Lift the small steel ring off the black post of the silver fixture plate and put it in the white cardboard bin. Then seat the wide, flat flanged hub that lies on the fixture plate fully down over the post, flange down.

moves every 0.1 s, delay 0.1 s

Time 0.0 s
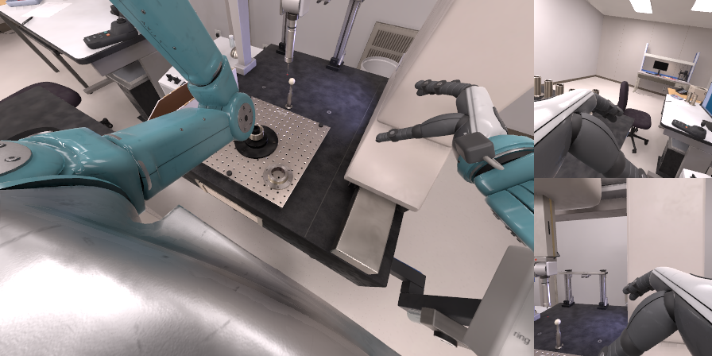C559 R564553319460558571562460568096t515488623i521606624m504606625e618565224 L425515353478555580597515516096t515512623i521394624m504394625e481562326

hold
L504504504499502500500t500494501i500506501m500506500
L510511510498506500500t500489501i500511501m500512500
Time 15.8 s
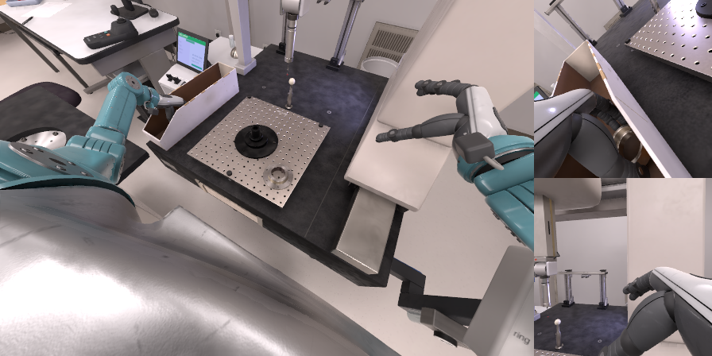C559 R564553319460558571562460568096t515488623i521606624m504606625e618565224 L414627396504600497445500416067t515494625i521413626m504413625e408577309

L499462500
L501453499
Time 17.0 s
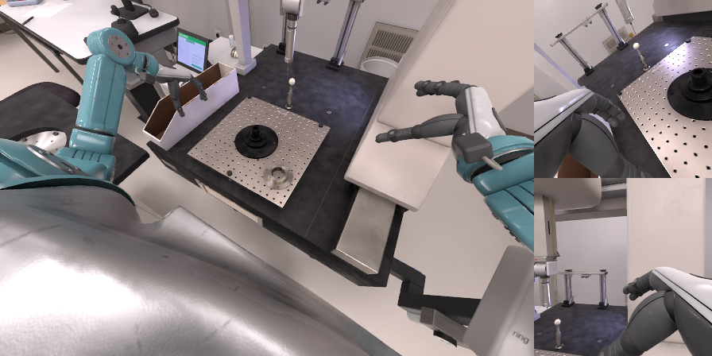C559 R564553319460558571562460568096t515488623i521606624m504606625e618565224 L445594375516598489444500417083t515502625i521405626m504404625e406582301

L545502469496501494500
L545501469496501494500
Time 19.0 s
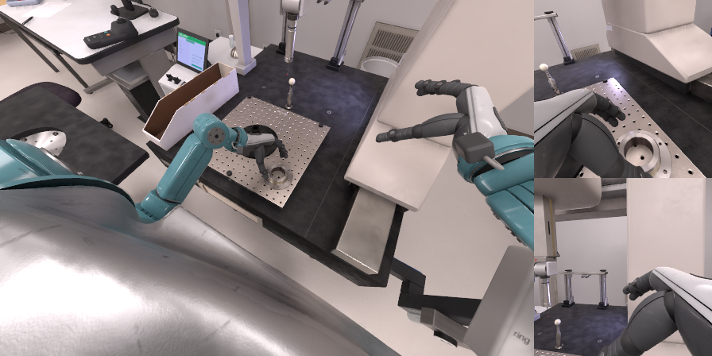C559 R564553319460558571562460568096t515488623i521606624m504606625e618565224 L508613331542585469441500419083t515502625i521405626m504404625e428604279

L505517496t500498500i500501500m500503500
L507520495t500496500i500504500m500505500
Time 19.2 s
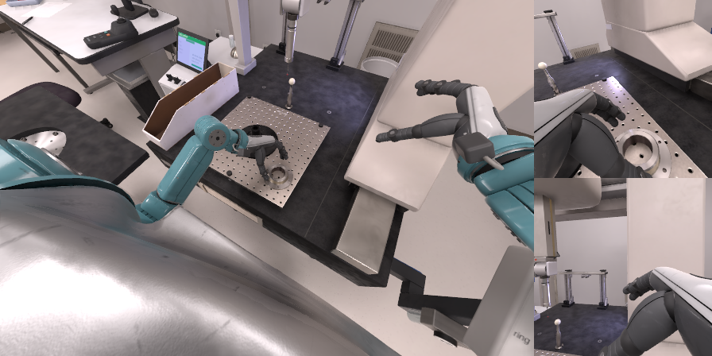C559 R564553319460558571562460568096t515488623i521606624m504606625e618565224 L509616331542585469441500419082t515502625i521405626m504405625e429604278

L506517496t500496500
L503510497t500496500i500503500m500505500
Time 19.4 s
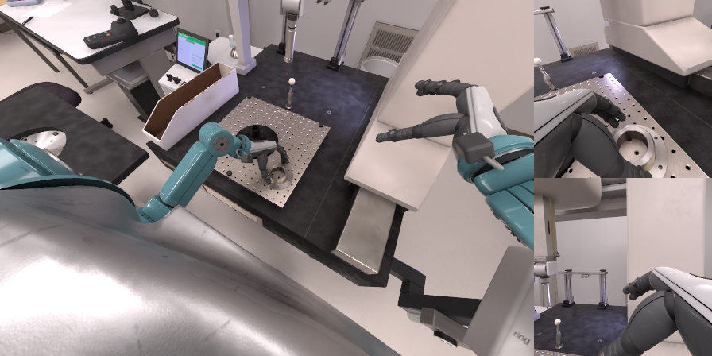C559 R564553319460558571562460568096t515488623i521606624m504606625e618565224 L510620330542585469441500419075t515499625i521408626m504409625e429605276

Lt500496500i500503500m500505500
Lt500496500i500503500m500505500
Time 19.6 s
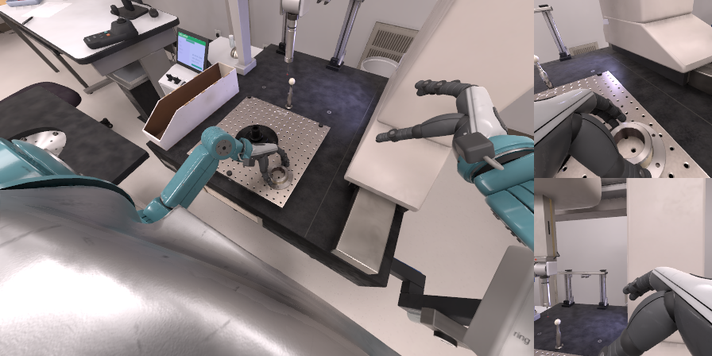C559 R564553319460558571562460568096t515488623i521606624m504606625e618565224 L510621329542585469441500419073t516497625i521409626m504410625e429605275

Lt500496500i500503500m500505500
Lt500496500i500503500m500505500
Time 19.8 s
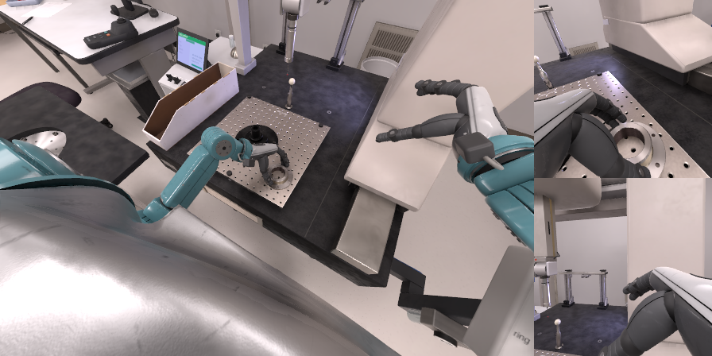C559 R564553319460558571562460568096t515488623i521606624m504606625e618565224 L510621329542585469441500419066t516494625i521412626m504414625e429605275

Lt500496500i500504500m500505500
Lt500496500m500500499
Lt500501500i500504500m500499500
Lt500496500i500502500m500502500
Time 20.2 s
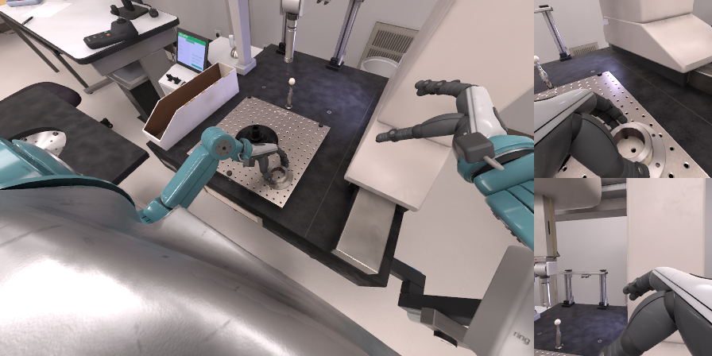C559 R564553319460558571562460568096t515488623i521606624m504606625e618565224 L510621329542585469441500419063t516492625i521414626m504414625e429605275

Lt500483498i500510499m500508499
Lt501471496i499517498m500512498
Lt502469495i499520498m500512498
L500499501t502467494i499521497m500514498
L499491502500498500500
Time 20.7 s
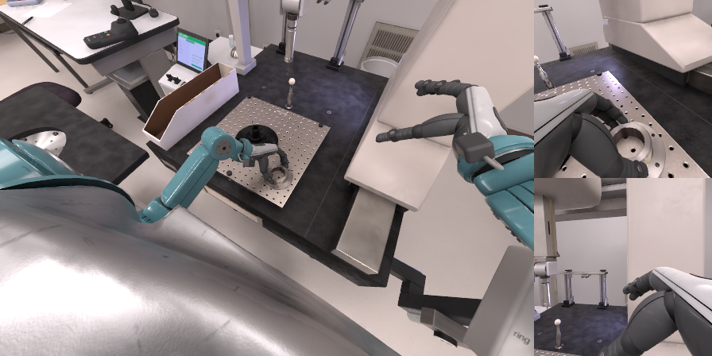C560 R562556316460558571562460568096t515488623i521606624m504606625e616568220 L509624326542585469441500419059t515490624i521416625m504416625e427608271

L497481504500496500500
L496469508500493499500
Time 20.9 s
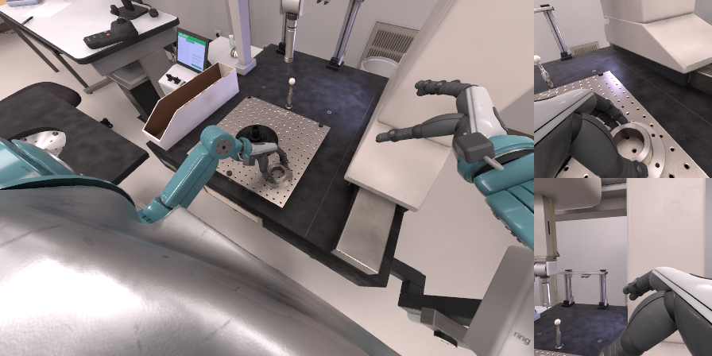C559 R564553319460558571562460568096t515488623i521606624m504606625e618565224 L510618330543585470443500418059t515490625i521416625m503416625e430605276

L493463513500491500500
L489462521500489500500
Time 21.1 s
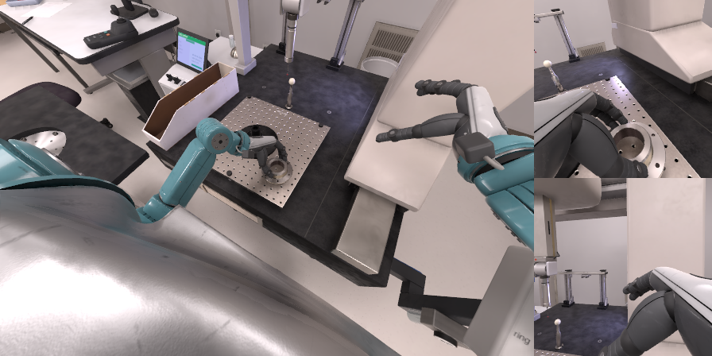C559 R564553319460558571562460568096t515488623i521606624m504606625e618565224 L509610333545585473449500414059t515490625i521416625m503416625e431605279

L484466530500488500500e508496523
L480475538500487500500
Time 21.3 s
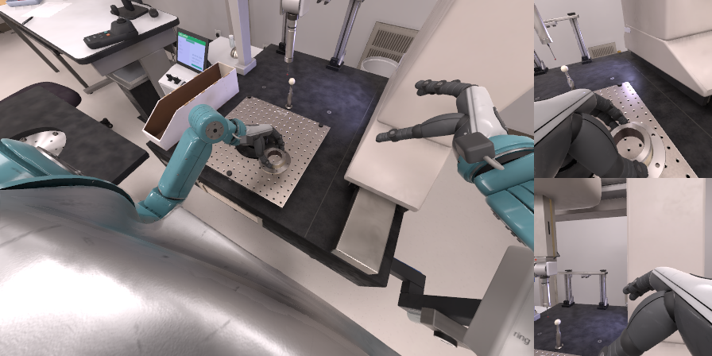C559 R564553319460558571562460568096t515488623i521606624m504606625e618565224 L505603339547585477456500410059t515490625i521416625m503416625e432604284

L478486542500488500500
L477494543501489500500
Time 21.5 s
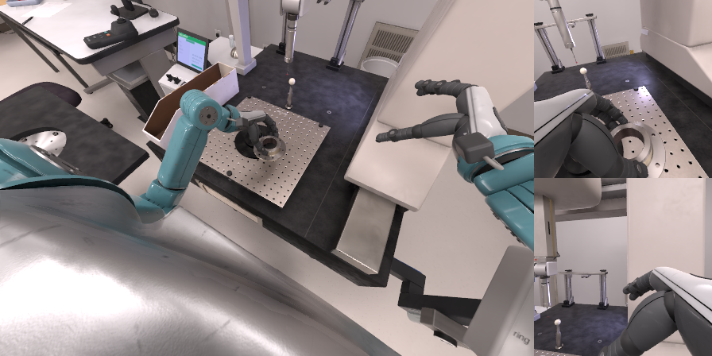C559 R564553319460558571562460568096t515488623i521606624m504606625e618565224 L502600346548585480463500407059t515490625i521416625m503416625e433603286

L478498541501490500500
L481500536500491500500
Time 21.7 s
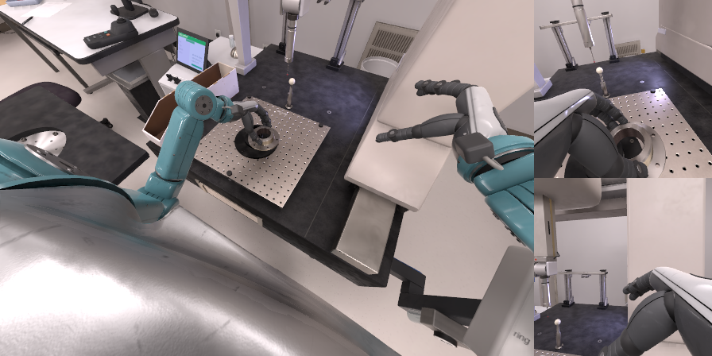C559 R564553319460558571562460568096t515488623i521606624m504606625e618565224 L496600357550585485472500404059t515490625i521416625m503416625e432601291

L485501529500493500500
L489500522501494500500
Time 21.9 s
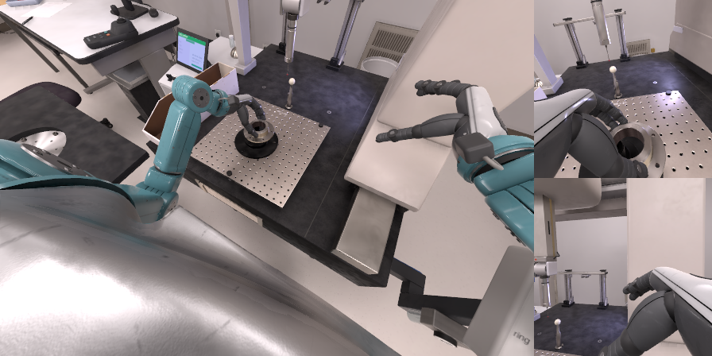C559 R564553319460558571562460568096t515488623i521606624m504606625e618565224 L493600362551585487476500403059t515490625i521416625m503416625e432601293

L492499515501496500500
L495498508
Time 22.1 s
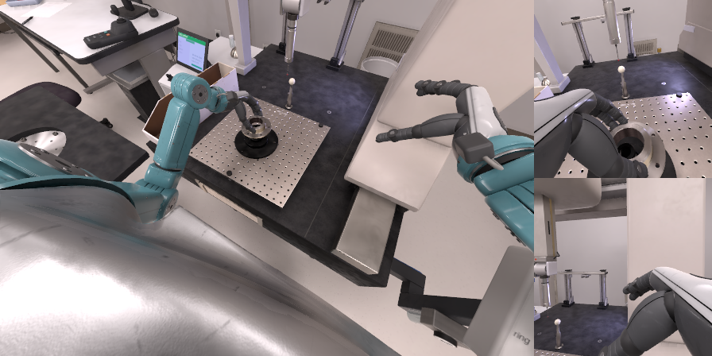C559 R564553319460558571562460568096t515488623i521606624m504606625e618565224 L491600367551585490480500402059t515490625i521417625m503416625e432600295

hold
hold
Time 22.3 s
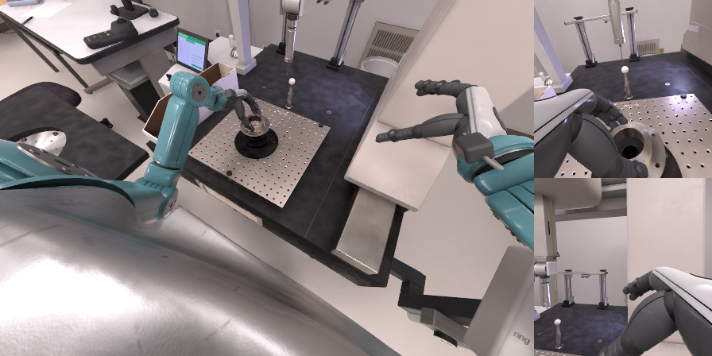C559 R564553319460558571562460568096t515488623i521606624m504606625e618565224 L491600368551585490480500402059t515490625i521417625m503416625e432599295

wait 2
L500505500
L500510500
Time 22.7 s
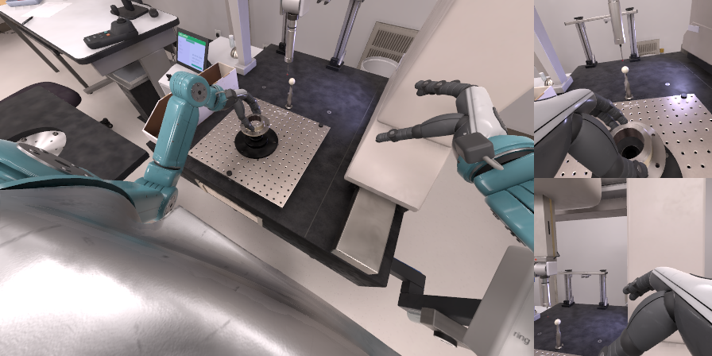C559 R564553319460558571562460568096t515488623i521606624m504606625e618565224 L491600368551585490480500402059t515490625i521417625m503416625e432600295

L500513499
L500512500
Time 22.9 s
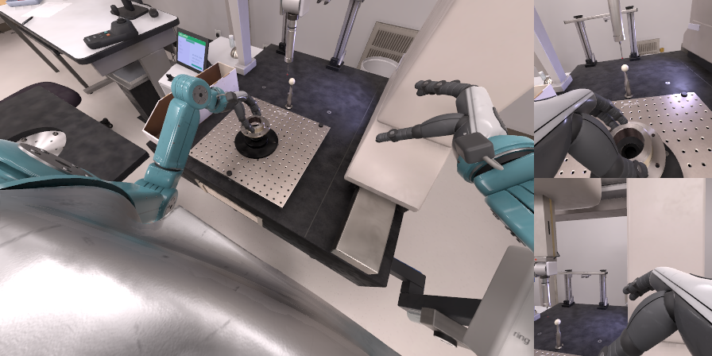C559 R564553319460558571562460568096t515488623i521606624m504606625e618565224 L491603368551585490480500402059t515490625i521417625m503416625e431600294

L500512500
L500511500
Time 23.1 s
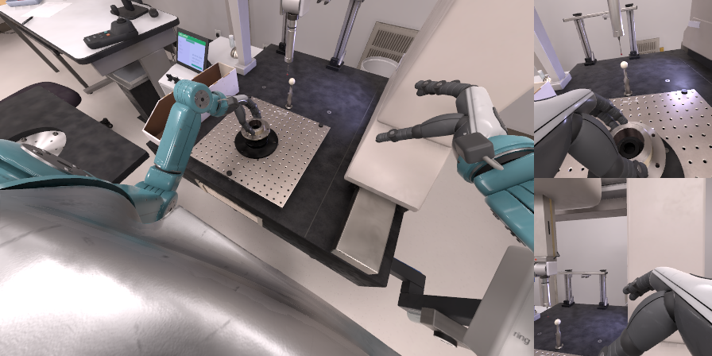C559 R564553319460558571562460568096t515488623i521606624m504606625e618565224 L491606368551585490480500402059t515490625i521417625m503416625e431601293

L500510500
L499509500
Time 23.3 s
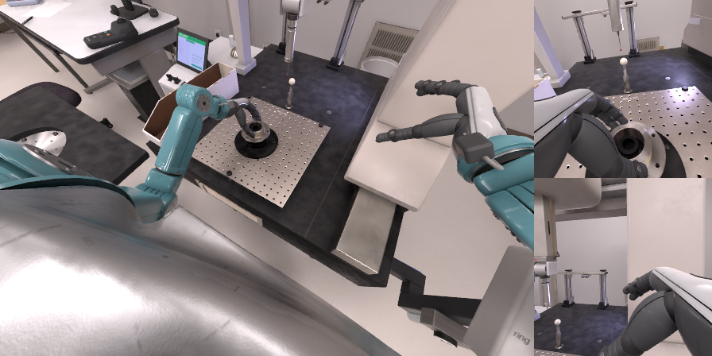C559 R564553319460558571562460568096t515488623i521606624m504606625e618565224 L491609368551585490480500402059t515490625i521417625m503416625e431601291

L499508499
L500505500t504467493
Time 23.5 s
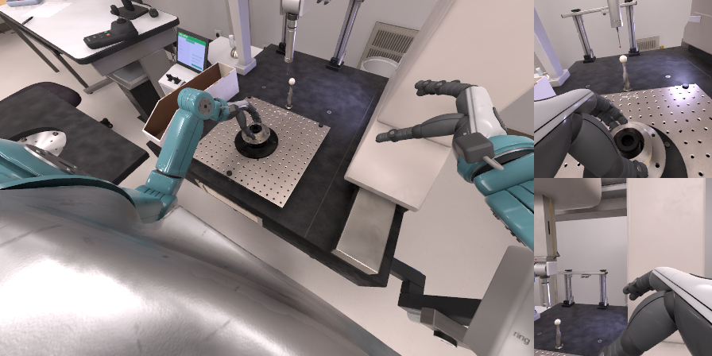C559 R564553319460558571562460568096t515488623i521606624m504606625e618565224 L491611368551585490480500402059t515490625i521417625m503416625e431602290

L500502500
hold
